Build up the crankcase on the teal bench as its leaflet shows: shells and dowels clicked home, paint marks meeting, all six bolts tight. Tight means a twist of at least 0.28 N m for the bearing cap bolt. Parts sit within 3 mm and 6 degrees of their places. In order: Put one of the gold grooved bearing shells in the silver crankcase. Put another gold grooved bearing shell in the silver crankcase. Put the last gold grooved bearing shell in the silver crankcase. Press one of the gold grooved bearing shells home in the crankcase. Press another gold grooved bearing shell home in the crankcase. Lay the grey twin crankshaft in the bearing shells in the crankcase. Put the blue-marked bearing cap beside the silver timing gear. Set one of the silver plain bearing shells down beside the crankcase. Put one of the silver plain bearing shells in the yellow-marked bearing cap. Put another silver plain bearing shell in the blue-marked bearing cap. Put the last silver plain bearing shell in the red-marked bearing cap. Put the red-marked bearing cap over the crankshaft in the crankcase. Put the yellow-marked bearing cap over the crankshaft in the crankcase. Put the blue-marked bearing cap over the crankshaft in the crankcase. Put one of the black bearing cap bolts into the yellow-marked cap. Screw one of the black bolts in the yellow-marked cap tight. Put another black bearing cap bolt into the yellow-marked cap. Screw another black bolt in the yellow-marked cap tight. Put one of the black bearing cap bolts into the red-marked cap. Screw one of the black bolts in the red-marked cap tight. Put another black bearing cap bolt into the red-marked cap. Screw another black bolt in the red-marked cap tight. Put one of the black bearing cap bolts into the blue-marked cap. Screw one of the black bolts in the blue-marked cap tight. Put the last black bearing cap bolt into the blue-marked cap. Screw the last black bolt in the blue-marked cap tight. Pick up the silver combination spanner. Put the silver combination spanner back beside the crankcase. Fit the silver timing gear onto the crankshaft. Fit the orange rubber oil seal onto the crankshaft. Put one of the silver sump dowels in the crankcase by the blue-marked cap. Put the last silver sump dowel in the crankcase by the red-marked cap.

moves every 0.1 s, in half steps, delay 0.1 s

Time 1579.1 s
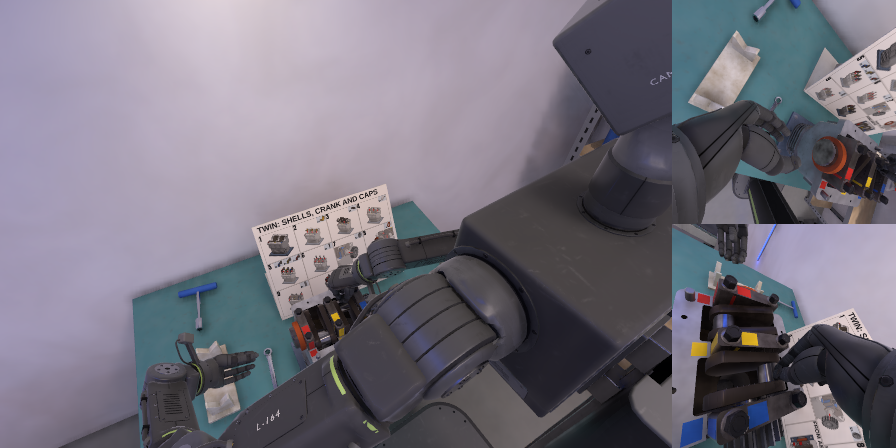C546 R491693372500600500404500528000t512534605i514542605m505537559r492534553l482533548e587649384 L439694337589527537541417463030t513482605i517439605m504439605r489439602l477437592e454622266

R504502498
hold
R502502500
hold
hold
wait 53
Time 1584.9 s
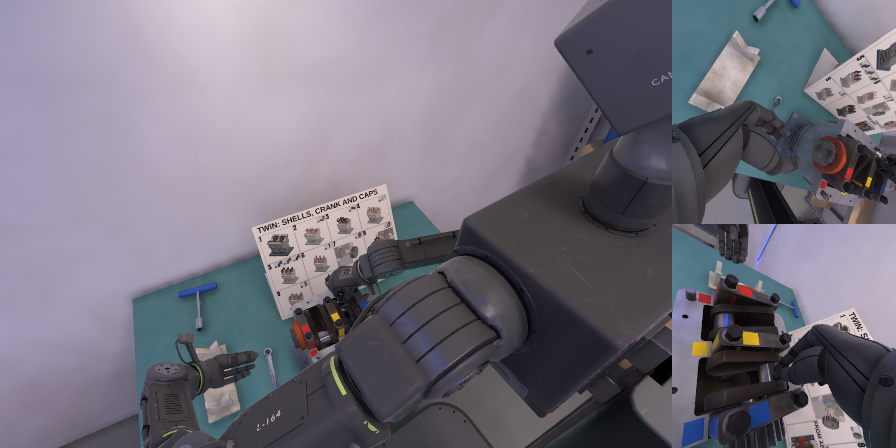C546 R491693372500600500404500528000t511534605i514542605m505537559r492534553l482533548e587649384 L439694337589527537541417463030t513482605i517439605m504439605r489439602l477437592e454622266

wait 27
R502504502
hold
R504506502
hold
hold
R502508500
hold
R502510500
hold
hold
hold
hold
hold
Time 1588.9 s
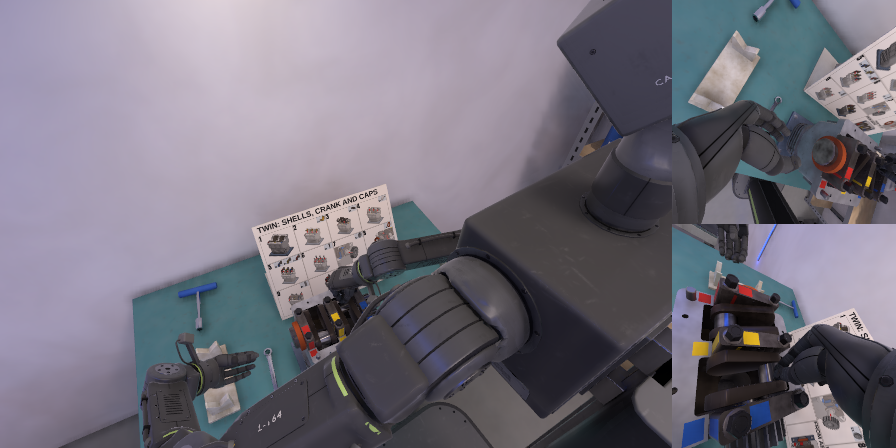C546 R491694372500600500404500528000t511535605i514542605m505537559r492534553l482533548e587649384 L439694337589527537541417463030t513482605i517439605m504439605r489439602l477437592e454622266

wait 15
R504510500
hold
hold
hold
hold
R502512500
hold
hold
hold
hold
hold
hold
hold
hold
R504514502
R504518502
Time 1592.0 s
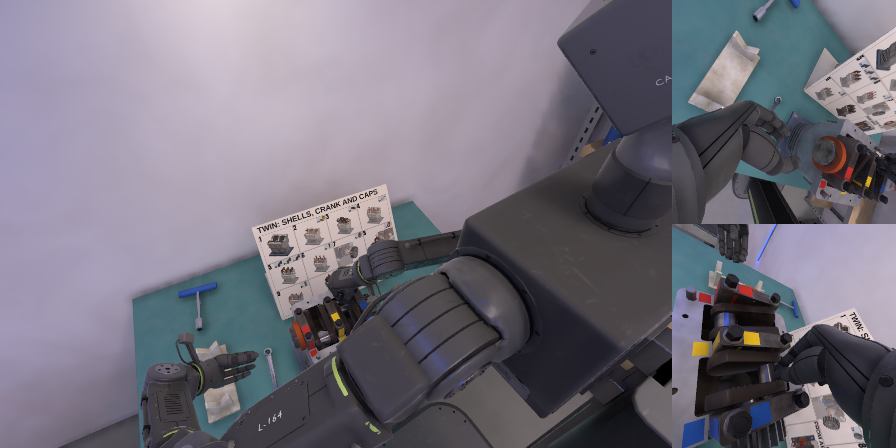C546 R491694372500600500404500528000t510535605i514542605m505537559r492534553l482533548e586649383 L439694337589527537541417463030t513482605i517439605m504439605r489439602l477437592e454622266

R506522502
R506524502
hold
hold
R504514500i501494498
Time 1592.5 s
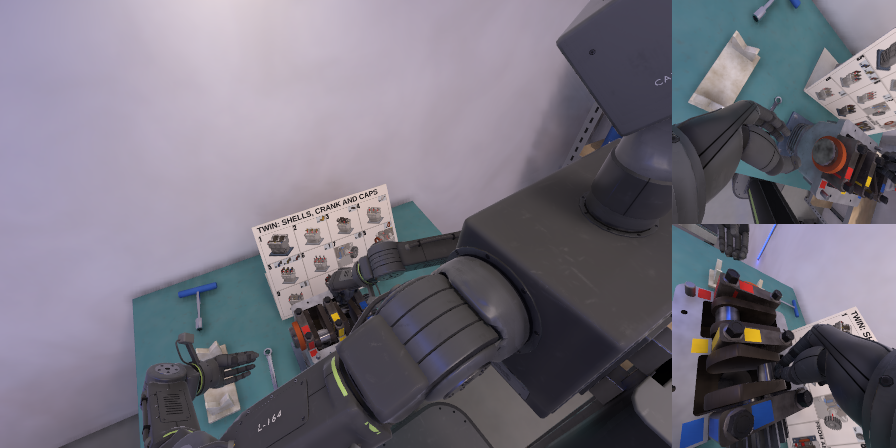C546 R491695372500600500404500528000t510536605i514543606m505537559r492534553l482533548e587649383 L439694337589527537541417463030t513482605i517439605m504439605r489439602l477437592e454622266

hold
hold
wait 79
R504504500
R504492500
R504472498
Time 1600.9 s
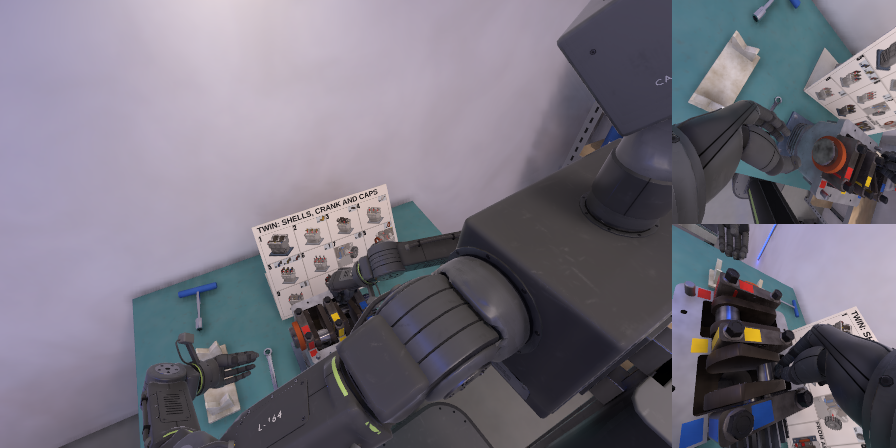C546 R491695372500600500404500528000t510536605i514543606m505537559r492534553l482533548e587649383 L439694337589527537541417463030t513482605i517439605m504439605r489439602l477437592e454622266

R504452498
R504438496t502505499i500496499e493486518
R502436492i500497499m500500501r500500501
R493446482t502506498i501497499l500500501
R485460468498504498500t502507498i501495499
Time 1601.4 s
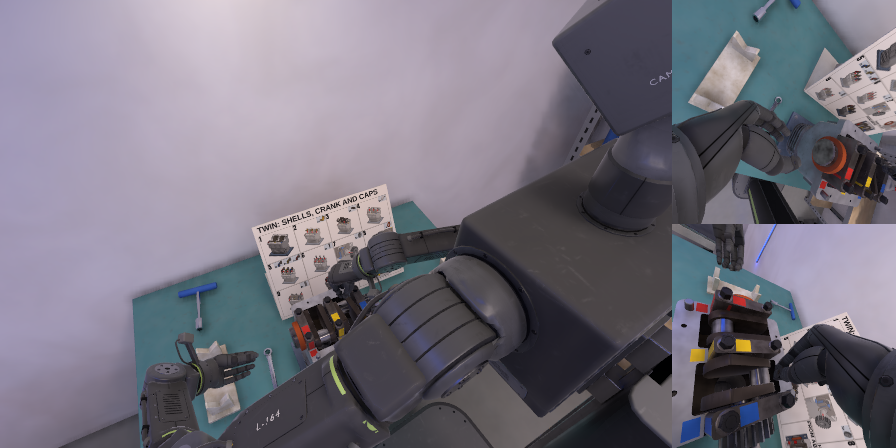C546 R491687372500600500404500528000t511534605i514543605m505537560r492534553l482533548e586648386 L439694337589527537541417463030t513482605i517439605m504439605r489439602l477437592e454622266

R477476457498506498500t502507498i501493498l500499500
R472486449500508500500t502507498m500500499r500500499l500500499
R472494445500508500500t502506498i501495498
R472496443500508500500e455494473
R472496443500508500500t502508498i501494498e449486483
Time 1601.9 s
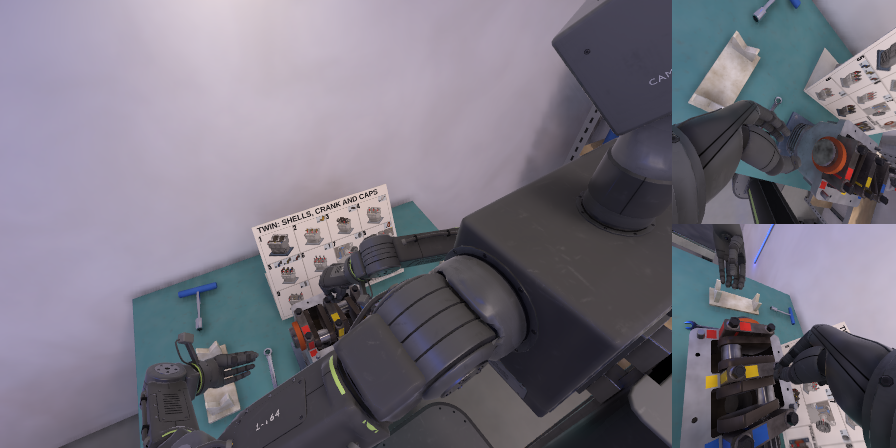C546 R487682365501600500405501531000t511535605i514543605m505537560r492534553l482533548e579648381 L439694337589527537541417463030t513482605i517439605m504439605r489439602l477437592e454622266

R470500445500508502500t502511496i501490496m500500499r500500498l500500499e448478490
R475514453500506502500t502510497i501490497m500500497l500500498e454480491
R481528461500506502500t502508497i501492497e462480495
R489538474t503508497r500501499e472484501
R498542486500502500500
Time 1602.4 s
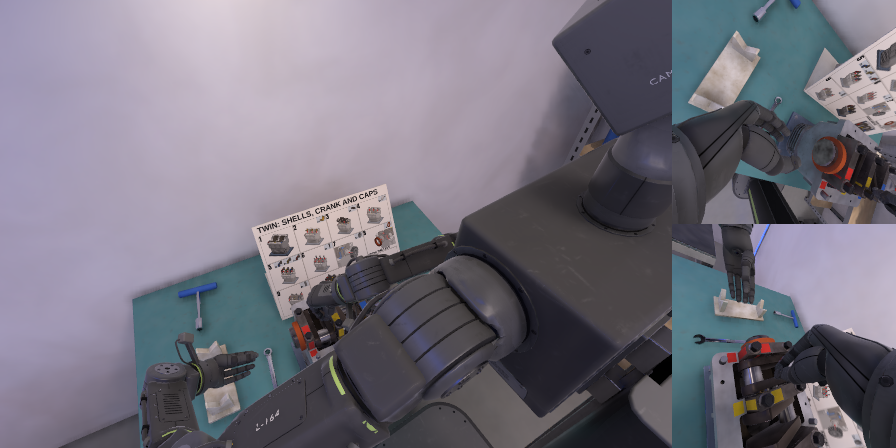C546 R480683353500600500407500536000t510536605i514543605m505537557r492534551l482533546e570645378 L439694337589527537541417463030t513482605i517439605m504439605r489439602l477437592e454622266

R502536496t503509497i502491497
R504528500t503510496i502490496m500500499r500500499l500501499
Rt503509497i502491497m500500498r499501498
Ri501492497m500500499r500500499
Rt503510497i501491497r500500499
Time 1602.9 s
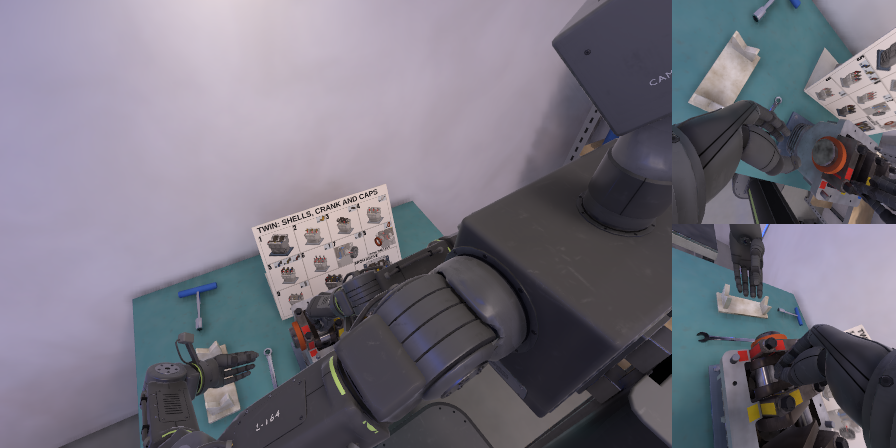C546 R479690351500600500407500537000t511536604i515542605m505537555r492535550l482534545e569644378 L439694337589527537541417463030t513482605i517439605m504439605r489439602l477437592e454622266

R502500498t502506498i499495498
Rt502502500i499500500m500500503r500499502l501499502
Rt503508498i500494498m500500504r500499503l501499503
Rt503510497i501492497m500500502r500500502l501500501
Rt503507498i501494498
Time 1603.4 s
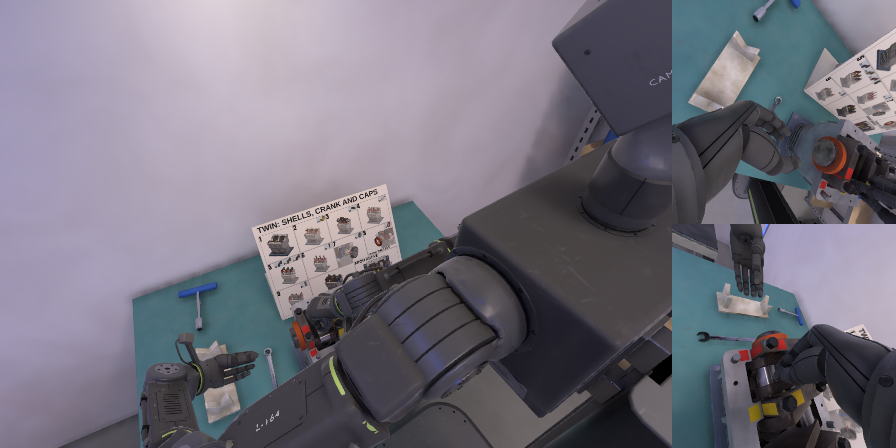C546 R479691351500600500407500537000t511535605i514543606m505537558r492534551l482533547e569644378 L439694337589527537541417463030t513482605i517439605m504439605r489439602l477437592e454622266

Rl499500500
Rt503507498i501493498l500500501
hold
Ri501494498m500500501r500500501
Rt502505499i500497499
Rt502504499i500498500m500500502r500499502l500499501
Rm500500502
Rt503507498i501495499
Rt503509497i502492497m500500499
Rt502508497i501492497r500501498l500501499
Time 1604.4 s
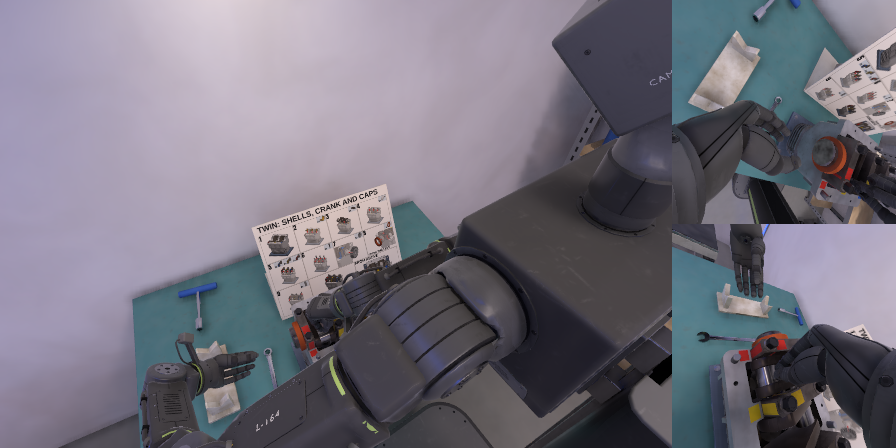C546 R479691351500600500407500537000t511535605i514544606m505537560r492534554l482533548e569644378 L439694337589527537541417463030t513482605i517439605m504439605r489439602l477437592e454622266

Rt502503499i500499499m500500499r500501499
Rt502503499i499501500m500500501r500500501l500500501
Rm500500502
Rm500500502r500499502
Rm500500502l500500501
Rr500500501
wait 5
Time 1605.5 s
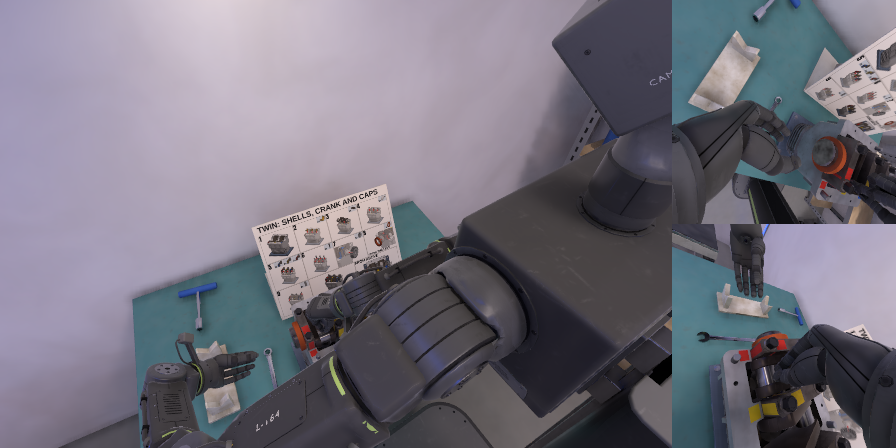C546 R479691351500600500407500537000t510533605i514541605m505537562r492534555l482533550e569644378 L439694337589527537541417463030t513482605i517439605m504439605r489439602l477437592e454622266

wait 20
Rt502505499i500499500
hold
Rt503508498i501495499
Rt503509497i501493497m500500498r500500498l500500499
Rm500500497l500500498
Rt503503499i500501500m500500498
Rt503503500m500500501r500500501l501500500
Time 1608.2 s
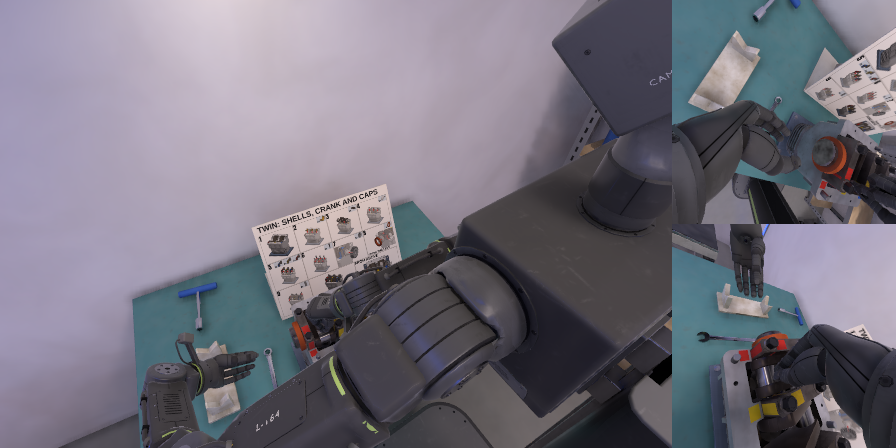C546 R479691351500600500407500537000t510533605i514540604m505537560r492534553l482533548e569644378 L439694337589527537541417463030t513482605i517439605m504439605r489439602l477437592e454622266

Rl500500501
Rt502504499m500500502l500500502
Rr500500501
Rm500500501
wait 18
Rt502504499
Ri499500500
Ri500499500
Rt502509498i501495499
Rt502511497i501492497m500500498r500500498l500500498
Rm500500497
Rt503509497i501493497r500500497
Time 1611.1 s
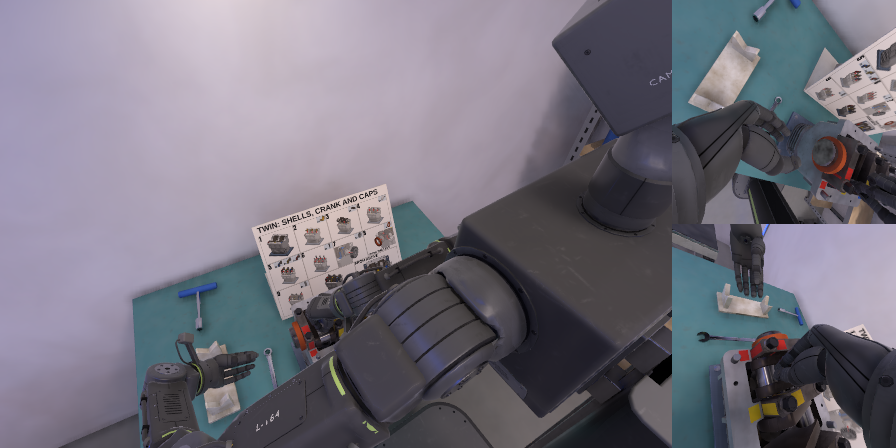C546 R479691351500600500407500537000t510535605i514542605m505537562r492534555l482533549e569644378 L439694337589527537541417463030t513482605i517439605m504439605r489439602l477437592e454622266

Ri501493498m500500497l500500498
Ri501493497r500501498
Rt503510497i501491497m500500498l501501498
Rm500500498r500501498
Rt503509497m500500498l500501498
Rt503506498i501495498m500500499l500500499
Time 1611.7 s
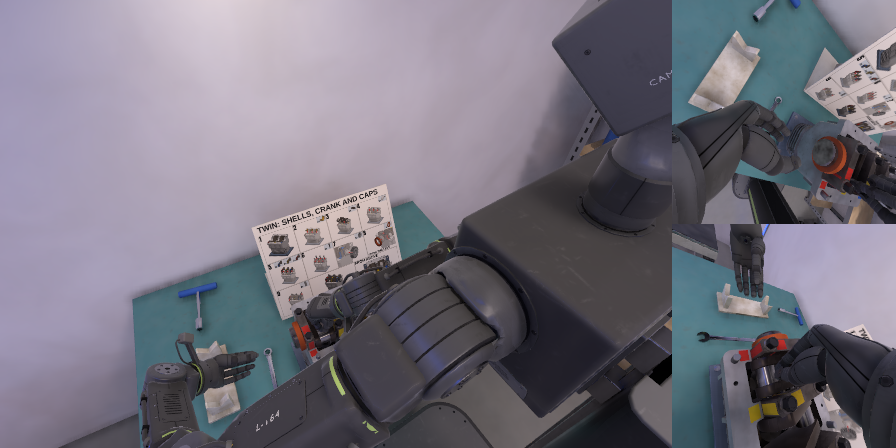C546 R479691351500600500407500537000t510536605i514542605m505537557r492535551l482534546e569644378 L439694337589527537541417463030t513482605i517439605m504439605r489439602l477437592e454622266

Rt503504499i500497499m500500502r500500501l500499501
Rt503502500i500501500m500500504r500499503l500499503
Ri500501500m500500504r500499504l500499504
Rt503504499i500499500m500500503
Rt502504499i500501500m500500502r500500502
Ri500499500m500500502l500500501
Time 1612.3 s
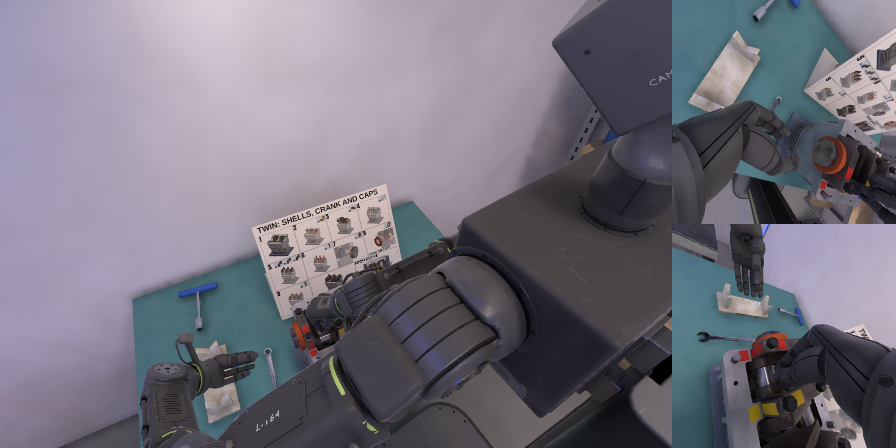C546 R479691351500600500407500537000t510533606i514542605m505537560r492534553l482533548e569644378 L439694337589527537541417463030t513482605i517439605m504439605r489439602l477437592e454622266

Rt502509497i501493497m500500501l500501500
Rt503511496i502490496m500500497r500500498l500500498
Rt503510497i502491497m500500497
Rt503511496i501490496m500500497r500500498l501500498
Ri501490496m500500497r500500498l501501498
R502500500t503508498i501493498r499500498
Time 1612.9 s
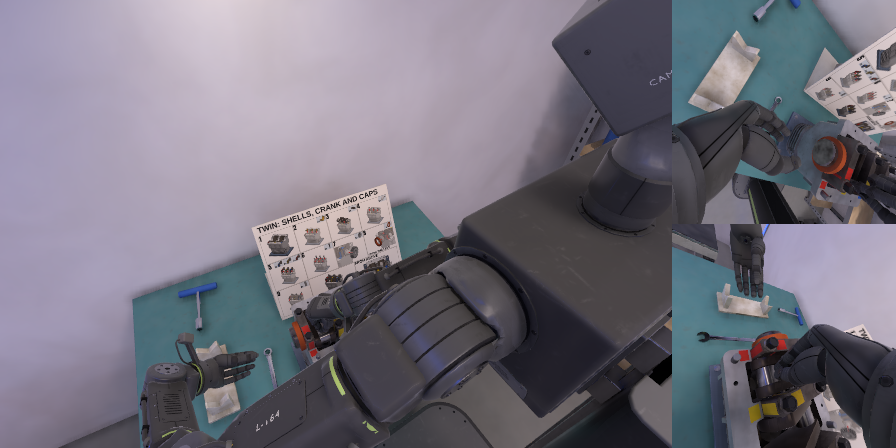C546 R479691351500600500407500537000t510536605i514542605m505537558r492534552l482533547e569644378 L439694337589527537541417463030t513482605i517439605m504439605r489439602l477437592e454622266

R504504502t504510497i502492497m500500498r499500498l500500498
R504508502t504509497i501492497m500501498r500501498l500500498
R504510500t503507498i500493498m500500499r500501499l500500499
R502510500t503507498m500500501r500501500l500500501
R502508500t503506498i501494498r500500501
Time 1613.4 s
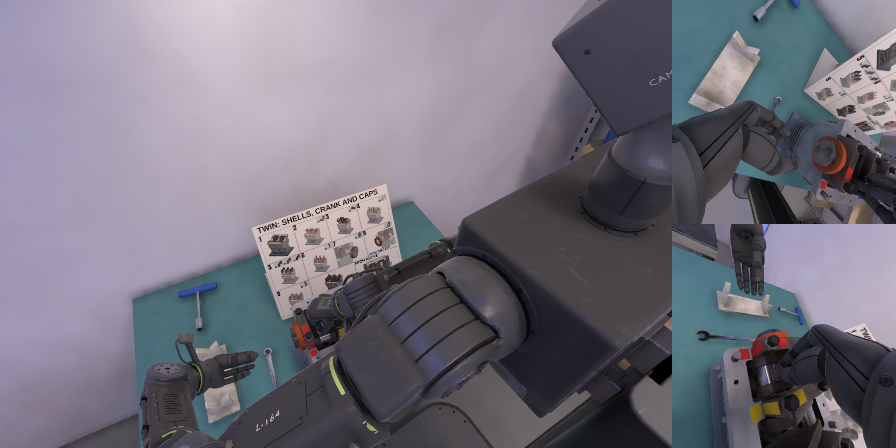C546 R479692351500600500407500537000t510535605i514542605m505537555r492535550l482534545e569644378 L439694337589527537541417463030t513482605i517439605m504439605r489439602l477437592e454622266

R502506500t503502499i500501500m500500503r500500502l500500502
R504506500i500501500m500500504r500499503l500499503
R504506500i499500500m500500504r500499503
R504508500t503505499i500498499r500499503l500500502
Rt503509498i501494498r500500501
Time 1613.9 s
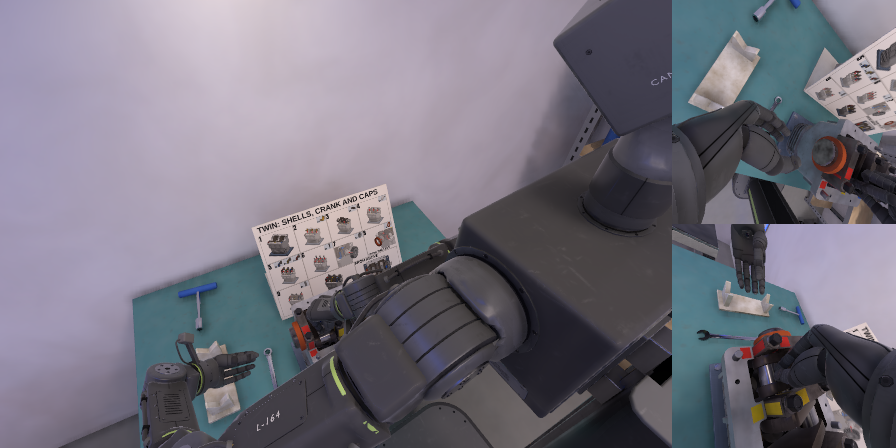C546 R479693351500600500407500537000t510534605i514542605m505537560r492534553l482533548e569645377 L439694337589527537541417463030t513482605i517439605m504439605r489439602l477437592e454622266

R504510500t504513496i502490496m500500497r500501498l501501498
R504512500m500500497r500500497
R502514500t503509498i501493498
R502514502t503510497i500493497m500500497r500500498l500500498
R502514502t503508498i500495498m500500498
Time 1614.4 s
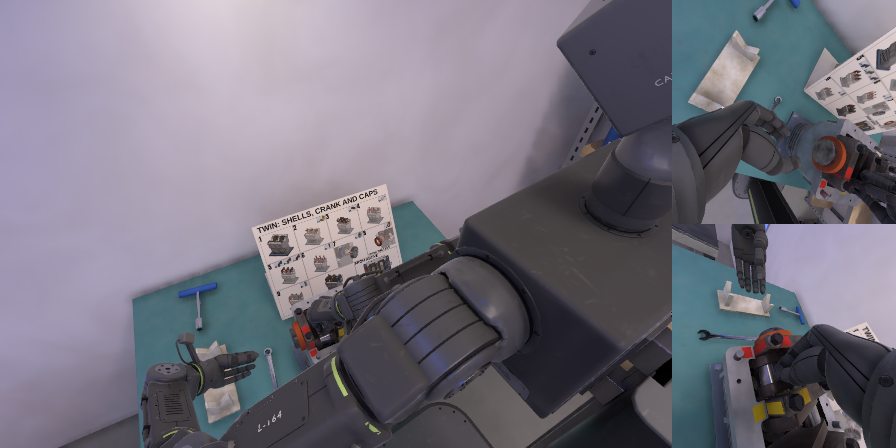C546 R479694351500600500407500537000t510535605i515541605m505537558r492534552l483534546e569645377 L440694337589527537541417463030t513482605i517439605m504439605r489439602l477437592e454622266

R502514504t503502499i500501500m500500501r500501501l500500501
R504516504m500500504r500500503l500499503
R504516504m500500504r500500503l500499503
R504516504m500500503r500500503l500499502
R504516504m500500502l500500502
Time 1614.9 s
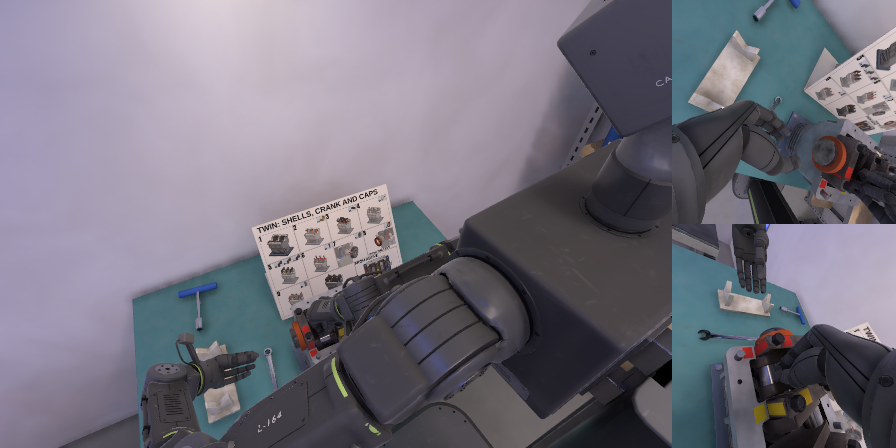C546 R479694351500600500407500537000t510533605i514541605m505537560r492534553l482533548e569645377 L440694337589527537541417463030t513482605i517439605m504439605r489439602l477437592e454622266

hold
Rm500500501
hold
hold
hold
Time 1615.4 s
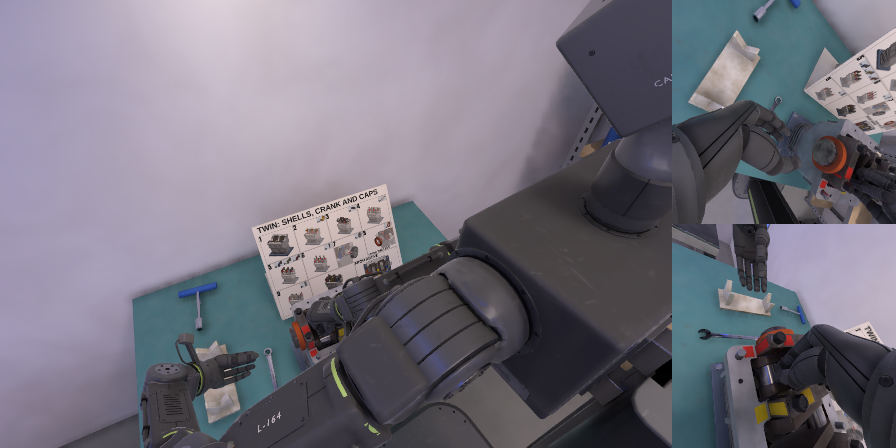C546 R479695351500600500407500537000t511532605i514541605m505537562r492534555l482533550e569645376 L439694337589527537541417463030t513482605i517439605m504439605r489439602l477437592e454622266

hold
hold
hold
hold
hold
hold
hold
hold
hold
Rt502505499
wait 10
Rt502505499
Ri500499500
Ri500499500
Rt502508498i500497499
R504502502t502509498i501496499m500500499r500500499l500500499
R504490502500498500500m500500498
R502472502t502507498i501497499e494490514
R500450500500496500500t502507498i500496499
R506434498500494502500t502507498i500495498r500500499l500500499e489476530
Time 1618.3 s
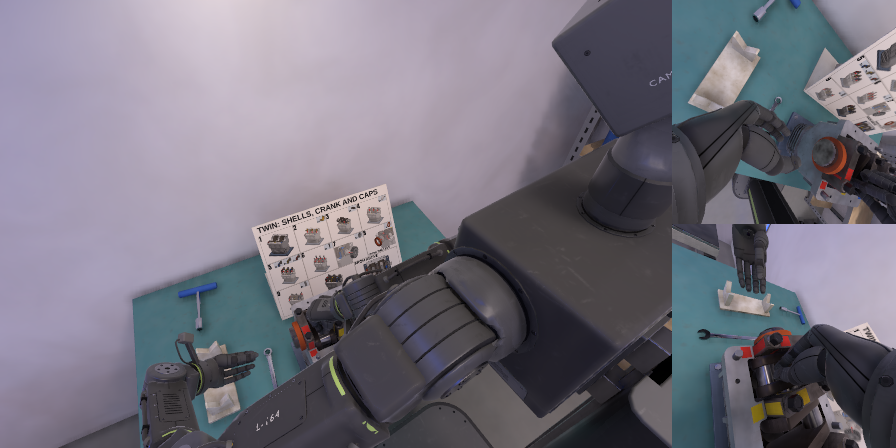C546 R479693351500600500407501536000t511535605i515542605m505537560r492534554l482533549e569645377 L439694337589527537541417463030t513482605i517439605m504439605r489439602l477437592e454622266

R514430498500492500500e489468540
R528440503500490500500t503503499i500499500
R544454511500486500500t503503499i500501500m500500501r500500501l501500501e522476551
R559468516500484500500
R565476518500482500500t502506498i500498499
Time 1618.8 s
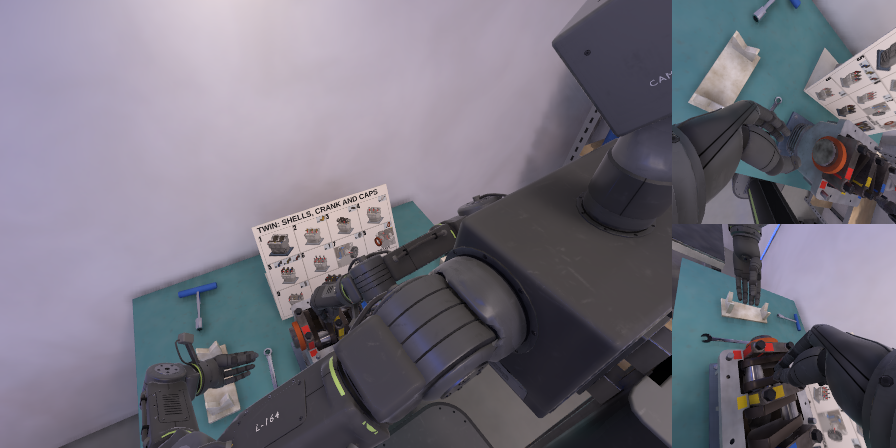C546 R483681352500600500405500530000t510533605i514542605m505537561r492534554l482533549e569640385 L439694337589527537541417463030t513482605i517439605m504439605r489439602l477437592e454622266

R565482518500482500500t503504499i500501500m500500501
R559486516500484498500m500500501r500500501
R546488513500486498500l500500501
R534490509500490498500t502504499
R522494505500494500500
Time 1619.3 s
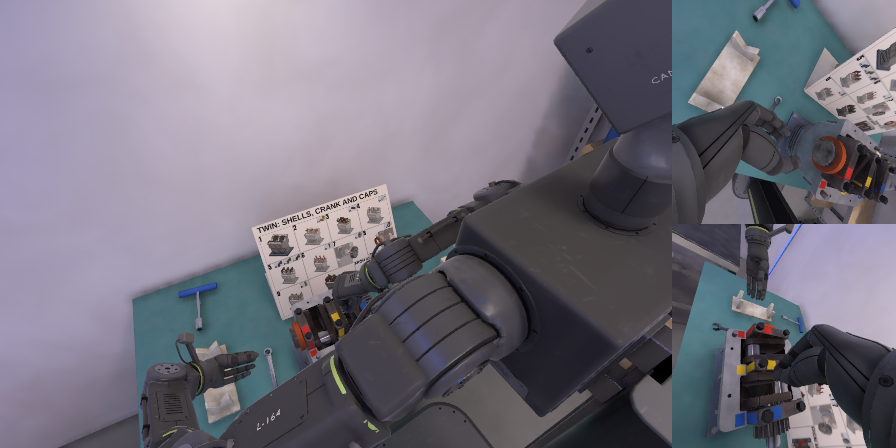C546 R494677355500600500402500520000t511533605i515541605m505537562r492534555l483533550e579638394 L439694337589527537541417463030t513482605i517439605m504439605r489439602l477437592e454622266

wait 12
R504498500
hold
hold
Ri499500500
hold
Rt503508498i501496499
Rt503512497i502492497m500500498r500500498l500500498
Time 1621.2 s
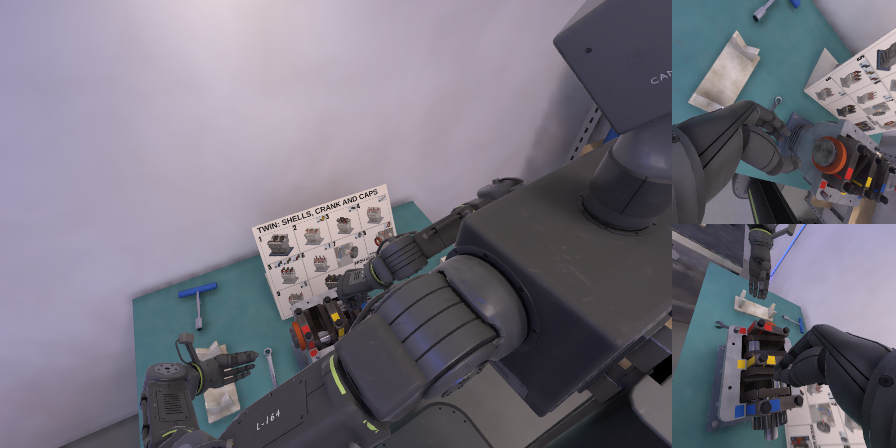C546 R497677356500600500401500517000t510533605i514542605m505537562r492534555l482533550e582638396 L439694337589527537541417463030t513482605i517439605m504439605r489439602l477437592e454622266

Rm500500497
Rt502509498i500493498r500500497l500500498
Rt503507498i500494498m500500497l500500498
Rt503506498i500495498m500500499
Rt503503499i500499500m500500501r499500500l500501500
Rt503503499m500500502r499500501l500500501
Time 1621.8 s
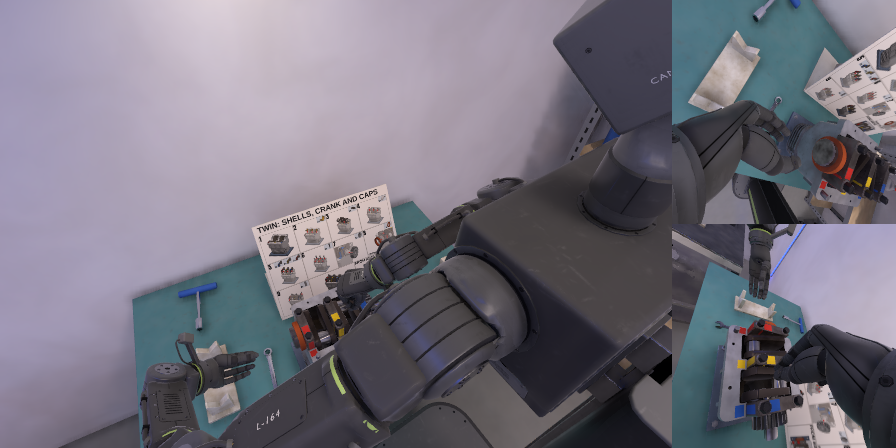C546 R497677356500600500401500517000t510535605i514542605m505537558r492534552l482533547e582638396 L439694337589527537541417463030t513482605i517439605m504439605r489439602l477437592e454622266

Rt503503499i500501500m500500503r500500502l500500502
Rt503507498i501496499
Ri501495498m500500501
Rt502506498i500497499
Rt502509497i500493497m500500499r500500499l500500499
Rt503511496i501491496m500500497r500500498l500500498
Rt503511496i502490496r500500498l501500498
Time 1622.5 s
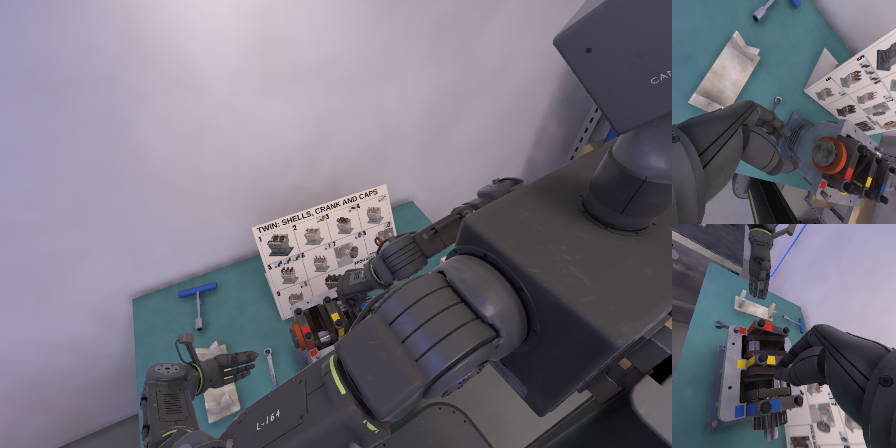C546 R497677356500600500401500517000t510535605i514542605m505537561r492534554l482533548e582638396 L439694337589527537541417463030t513482605i517439605m504439605r489439602l477437592e454622266

Rm500500498 Lt500502500i500498500m500498500r500498500l500498500
R516498504t503499501i500502501m500499500 L502496496t500508500i500493500m500493500r500492500l500494500
R532498511t502475503i497526503m500500502r500500502l500500501 L498492492t500513500i500488500m500487500r500487500l500490500
R555496520500498500500t501457500i498543500m500500504l500500503e547492527 L494486486t500517500i500484500m500484500r500485500l500488499
R573494528t501459497i499540497 L491482482t500518500i500483500m500483500r501486500l500488497
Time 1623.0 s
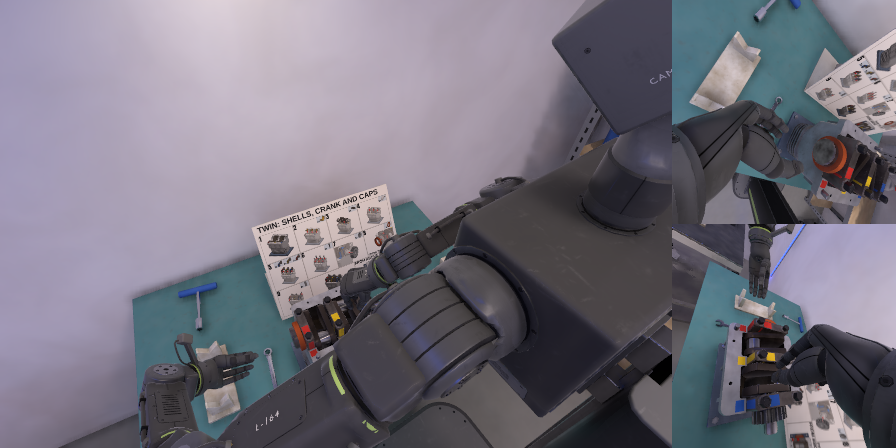C546 R498676357500600500401500517000t511530606i514549607m505536559r492534552l483533547e584638397 L439694336589527537541417463044t513489605i517432606m503432605r489431602l477430592e454621266

R585492533r500500502 L489480478t500517498i500486499m500484500r500484500l500489496
R591490535500498500500 L487478478t500510498l500491496
R593490535 L485478476i500495499l500493496
R593492535500498498500e593472531 L485478476
R591494535500498498500 L485478476
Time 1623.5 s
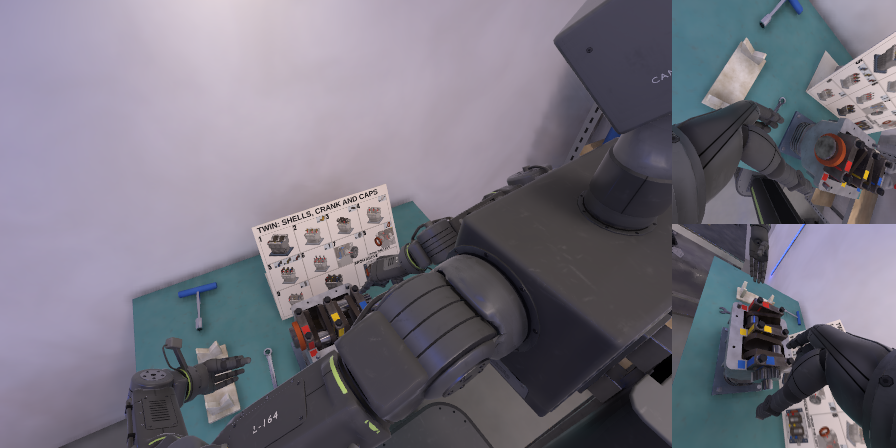C546 R516675364499600500401499516060t512490603i513589604m505536562r492534555l482533550e600635404 L436690332589527537541417463081t513510603i518411604m503411605r489410602l477413586e453618263

R591494535 L485480478
R583494532500498500500 L487482480
R575496528 L489482480l500501501
R559496522500498500500 L492486484
R545496517498498498500 L494490488l500500501
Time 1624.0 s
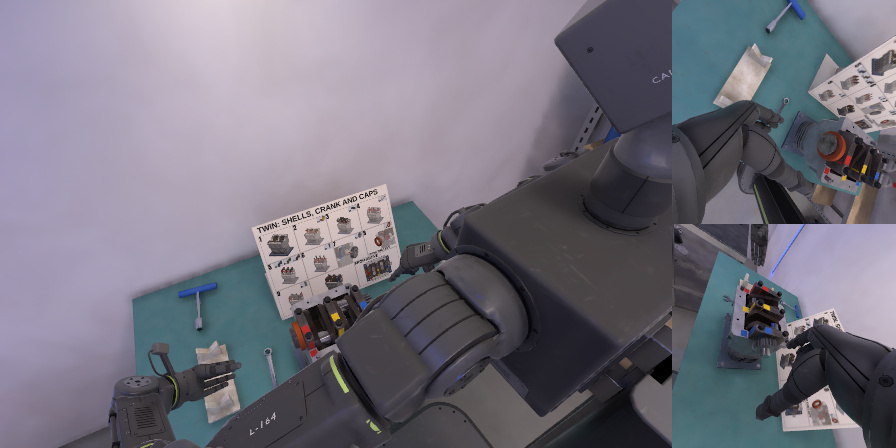C546 R533674371499600500401499514060t512490603i513589604m505536562r492534555l482533550e620629407 L433686328589527537541417463081t512510603i518412605m503411605r489410602l477412586e452615262

R526498509
L500496496
hold
hold
R504498498
hold
